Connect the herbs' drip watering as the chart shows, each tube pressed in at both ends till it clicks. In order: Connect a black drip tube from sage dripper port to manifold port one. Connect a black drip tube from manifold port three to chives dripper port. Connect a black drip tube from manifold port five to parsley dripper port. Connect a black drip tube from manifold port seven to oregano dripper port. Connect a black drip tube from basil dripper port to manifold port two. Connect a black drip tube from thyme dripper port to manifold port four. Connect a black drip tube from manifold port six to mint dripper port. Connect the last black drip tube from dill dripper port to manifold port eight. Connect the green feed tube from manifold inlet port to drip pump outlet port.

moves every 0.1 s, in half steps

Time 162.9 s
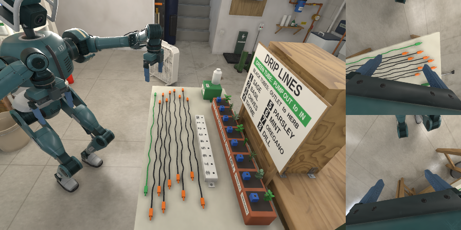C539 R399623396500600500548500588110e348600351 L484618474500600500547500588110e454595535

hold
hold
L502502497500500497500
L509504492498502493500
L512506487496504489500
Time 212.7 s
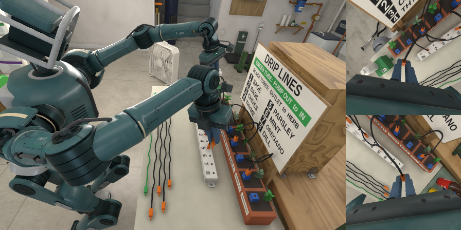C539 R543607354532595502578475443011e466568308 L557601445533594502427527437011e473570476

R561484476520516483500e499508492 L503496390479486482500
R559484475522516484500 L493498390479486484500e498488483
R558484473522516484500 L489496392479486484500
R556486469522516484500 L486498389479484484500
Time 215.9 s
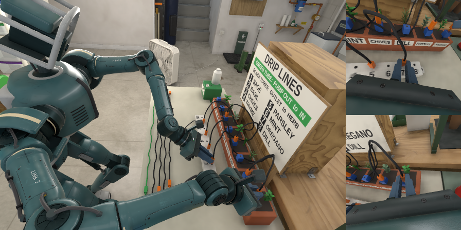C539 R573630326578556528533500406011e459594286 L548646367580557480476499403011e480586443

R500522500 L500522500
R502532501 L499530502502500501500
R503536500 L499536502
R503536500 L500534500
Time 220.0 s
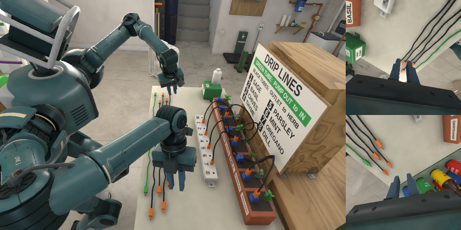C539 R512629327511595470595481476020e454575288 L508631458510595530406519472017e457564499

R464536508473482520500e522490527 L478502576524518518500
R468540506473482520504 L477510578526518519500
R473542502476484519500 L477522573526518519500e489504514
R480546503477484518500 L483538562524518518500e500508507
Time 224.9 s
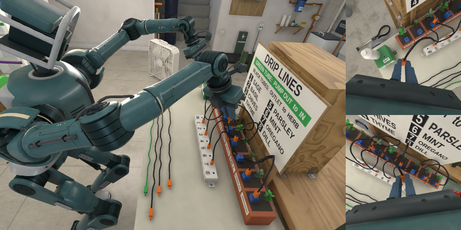C539 R556600380547587512562476425011e474568326 L547603471547587487439522424011e454573509

R478500609524518481500 L578486493476482479500
R477512603526518482500 L572488487474482481500
R478526599526518482500 L570490480474480481500
R481548586524518481500 L560502467476482479500
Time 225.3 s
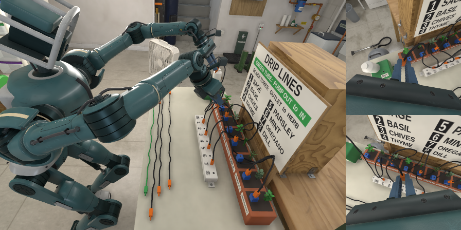C539 R552604402561576519548483414011e474566330 L563600468562576479453515413011e459576505

R484568571524518481500 L547516458477482480500
R490584550525518484500 L531540466477482480500
R491590536525518484500 L518558476476484482500
R492588524522516484500 L511564488478486483500e490524523
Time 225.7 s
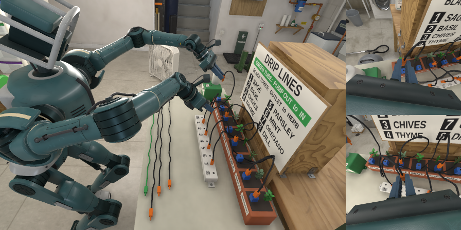C539 R549623412574564523534494406011e476570334 L569610461574563476466504406011e461581506

R494580515518514486500 L508558493482488487500
R497566508514510491500 L504548495489492492500
R499556504509506494500 L500542497
R502542501e508524506 L500530500
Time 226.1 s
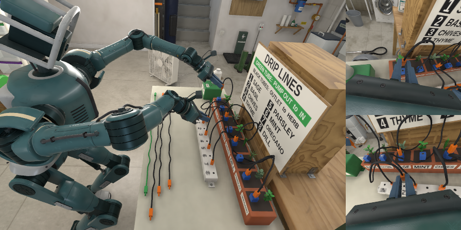C539 R549637414579557524528501404011e480579335 L570620461579557476471500404011e460584509

R501532498e505514506 L500522500
R501518498e503508502 L500514500
Re502504501 L498504499500500500500
R500502500
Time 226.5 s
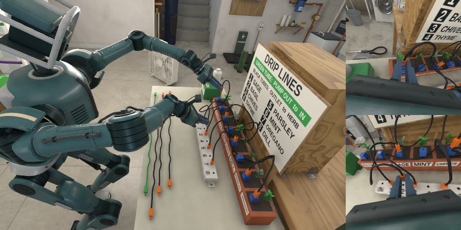C539 R549640414579557523528500404011e481581336 L570622461579557476471500404011e460586509

hold
hold
hold
R497514508 L498514493
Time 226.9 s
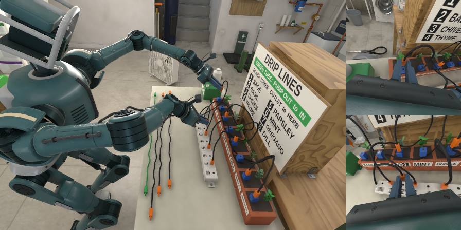C539 R549640414579557523528500404011e481581336 L570622461579557476471500404011e460586509

R494526515 L495528486498498499500
R496530512 L497532488
R501524506501500498500 L499524492
R500522503 L500520497
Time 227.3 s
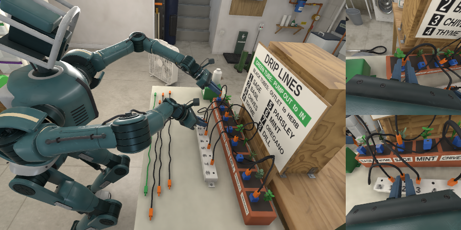C539 R548646416579557524528501404011e482585338 L569628458579556476472499404011e461588509

R499518502 L501518498
R499518502e501504506 L500518500
R499520502 L500520500
R499528502 L500530500
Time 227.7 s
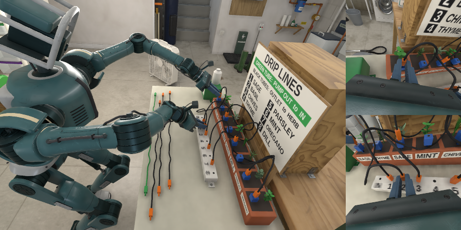C539 R548649416580555523528500404011e482586339 L569630458580555476472499404011e461589509

R500534500 L501536498
R502534501 L501536498
R502524501 L501526498
R502512501 L501514498e501490496
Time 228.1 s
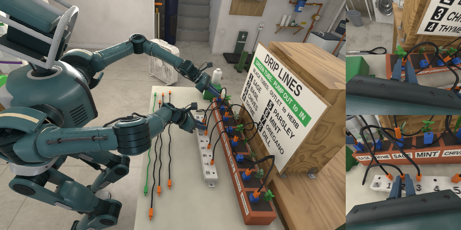C539 R548650416581554524528501404011e483588339 L569632458581554476472499404011e461590509

R502500501 L503502500
R502498501 L501500498
hold
hold
hold
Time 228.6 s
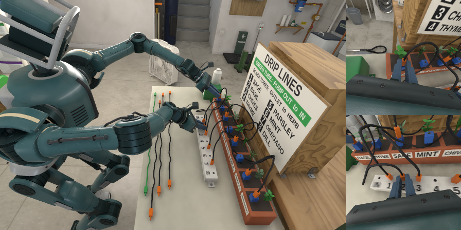C539 R548650416579557523528501404011e483587339 L569632458579556476472499404011e461589508

hold
R502498501500500500515 L500498500500502500515
R502498501500500500506 L500498500500502500506
L500500500500500500500
hold
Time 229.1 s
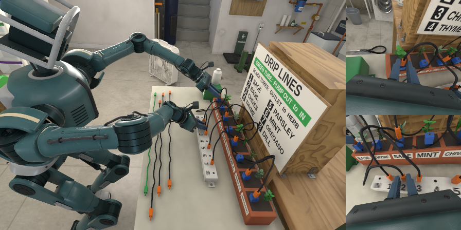C539 R548650417579557523528501404017e482587339 L569631458579556476471499404017e461588508

R497498498 L497498500
R482484494 L482484507
R466468489499498502500 L468470513502500501500
R459464484490492507500e486452479 L458466516511508508500
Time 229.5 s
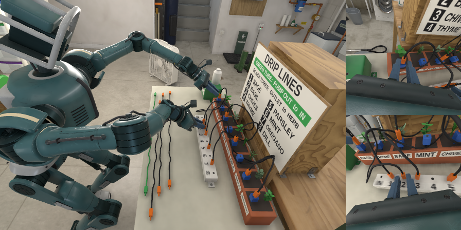C539 R544646415579557524529501404017e482584337 L566628460579557476471500404017e458587511

R461468478479486514500e479440482 L455470516521516516500
R464474471476482519500 L454472515524518518500
R465476464474480521500 L453474512526518519500
R468480459473480520500 L455476516526518519500
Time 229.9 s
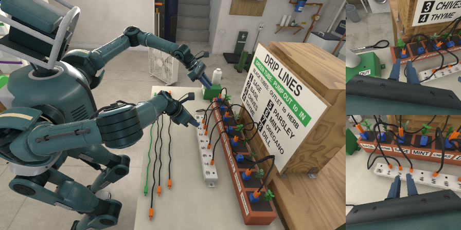C539 R536640409568570522541489410017e477572331 L556622463568570478459511410017e453582514

R473484457473482520500 L454480521524518521500
R475488454474482521500 L454486525526518522500
R476490449476480519504 L454488525526518519504
R477490448476480519500 L452492527526520519500e486480502
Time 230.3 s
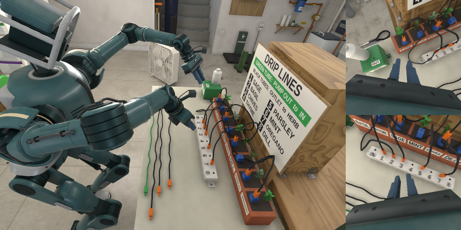C539 R530637399554583516556479420018e473567324 L545618468554583484445521419021e450578515

R479490449473482520500 L453496529524520521500
R480492447473482520500 L455502533524518521500
R478494446476480519500 L456508535526518519500
R479494449476480519500 L456512532526518519500
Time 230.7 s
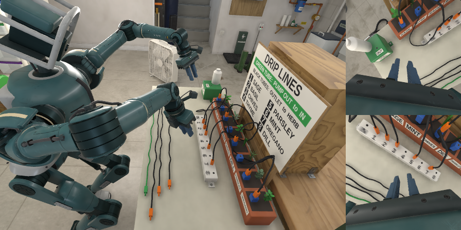C539 R525635387540592506570474434021e470566319 L535619475539592494430525433021e448575515

R479494449473482520500 L456512535527518520503
R477492448473482520503e492488494 L456514535527518520500
R477492448476482519500e490488493 L456514532526518519496
R475490446476482519496 L456514532526518519500
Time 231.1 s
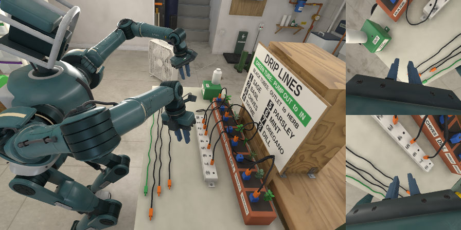C539 R520633376526596493582474449024e469564317 L525621482526596508418526449023e446574516

R477492448473480520500 L458516533526518519500
R478494446473480520500 L459520534526518519500
R478496446473482520500 L461522536526518519500
R479500449474482518500 L463526532524518521500
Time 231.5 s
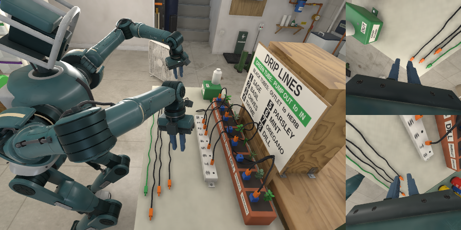C539 R515632364514596476592479467020e467563315 L516626489514596524408522466020e445574517

R480504450476482519500 L464530531526518519500e498496499
R482512451476482519500 L467536530526518519504
R481520456474482518504 L471538526526518519500
R485534464473480520500 L474544521526518519497
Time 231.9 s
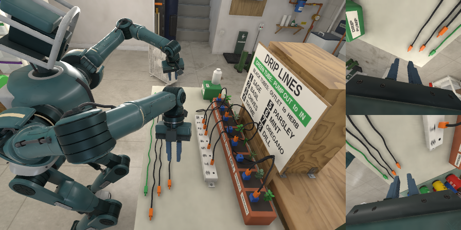C539 R511634353505591460598487484024e468564315 L509633496505591541402513483024e445575517

R489544472474482521497 L481548516526518519500
R493548482477484518500 L490550510524516518500
R496548492479484514500e522516534 L496548505521514516500
R497540498488490509500 L499540502511508508500
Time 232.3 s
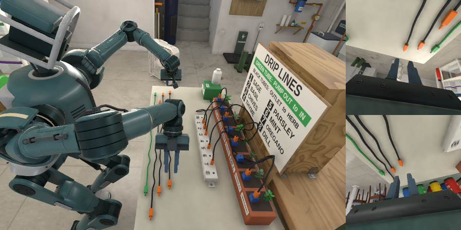C539 R509644349500583444600499499021e472568321 L506644498499583556400501496021e451576513

R498532499 L500532500
R498518499 L500518500500500500500
hold
hold
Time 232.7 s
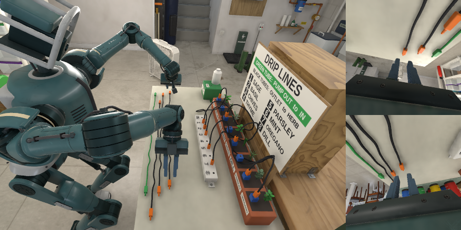C539 R509648349499582443600501500021e474570322 L506648498498582558400500497021e453578513

R500516500498500499500 L501516498e503512502
R500534497 L501532498e509530504
R500538497 L503536500e507534508
R500532497 L503530500e508526503
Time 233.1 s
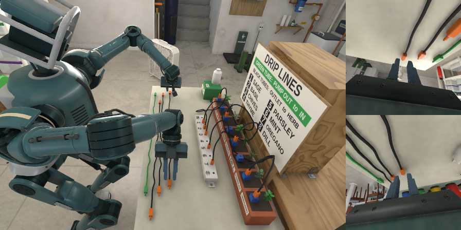C539 R509654348500582442600500500021e475573323 L506654498498582557400500497021e454583514

R501526498 L500524500
R500518500 L500518500
R500510500 L500510500500502500500
hold
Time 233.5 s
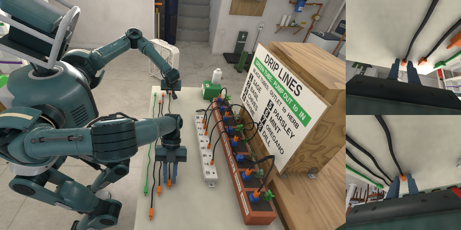C539 R509658348500582442600500500021e476575324 L507658498499582557400500498021e455585514

R500500500 L500500500
R500500500500500500479 L500500500500500500479
hold
hold
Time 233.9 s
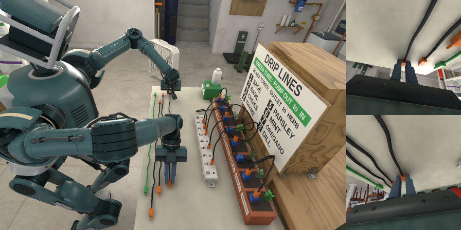C539 R509658348500582442600500500012e476575324 L506658498499582558400500498011e455585514

hold
R499496502 L500496500
R499474504504502498500 L501474496497498498500
R501448508508506493500 L502450491492494494500
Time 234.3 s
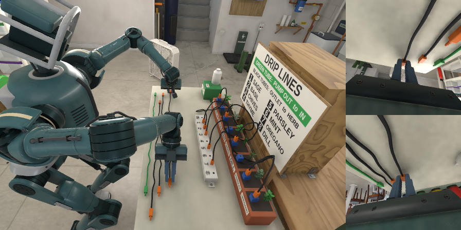C539 R509654349500583444600499499011e476574323 L507654497499583556400501497010e454584514

R500428513514512488500 L498428489484488488500
R501420516522516484500 L500418487478484483500
R508414516526518482500 L504412485474482481500
R514414515527520480500e462462467 L510410483474480481500e469476512
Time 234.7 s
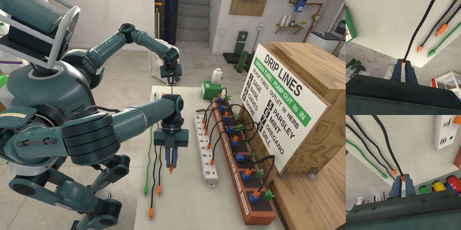C539 R510637352505591458598488486011e469566316 L507636494505591541402513484010e446580518

R521414518526520479500 L520412483474480481500e480474503
R528416519524520481500 L529418482474480481500
R541420518526520482500 L540424480474480481500
R551428519527518480500 L551430479474482481500
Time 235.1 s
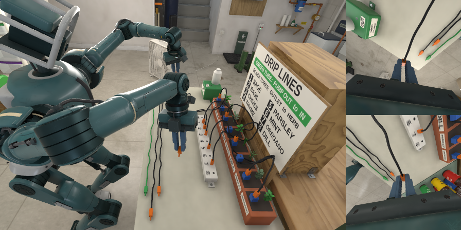C539 R517619356514596476592478468011e463560311 L515618490513596524408521466010e444575518

R564438518526520479500 L564436478474482481500
R572450517526520479500 L571446479474482481500
R581462516526518479500 L580460480473482480500
R585470517526518479500 L586470482474480478500
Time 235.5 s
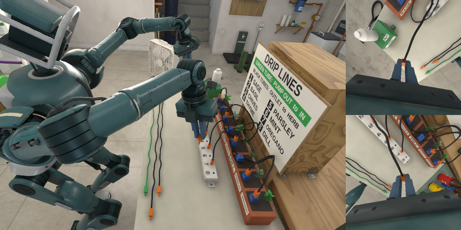C539 R533608360526596492582473450011e464560313 L531607486525597507418525449010e449573513

R587476518526520479500e516510522 L586478482476480479500e530496470
R587478521526520479500e518510526 L584482481476482479500e530498470
R584478531526518479500 L582482474474482478500
R575480544526518479500 L580484467474482481500
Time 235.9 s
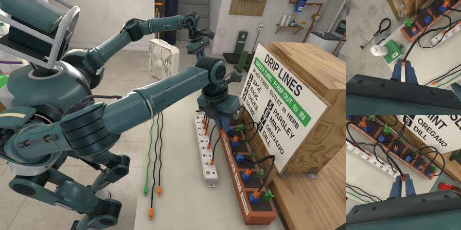C539 R552603366539592505570474433011e469563319 L549602481539592494430525433010e457573506

R546482565527520478500 L577484455473480480500
R516490582527520478500 L571486443474480478500
R489504587526518479500 L559488432474480478500
R477524578526518479500 L549494425476482479500
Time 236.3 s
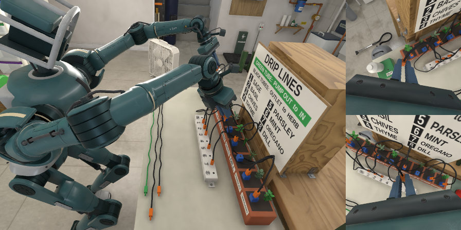C539 R554603383555582515555478419011e470563323 L563599468554583483445519419010e464574499

R474548561526520479500 L537502418474482481500
R479568547527520480500e494494495 L526508412473480480500
R484582535527520480500 L521522413473480480500
R488588523527518480500 L518538423474482481500e506510499
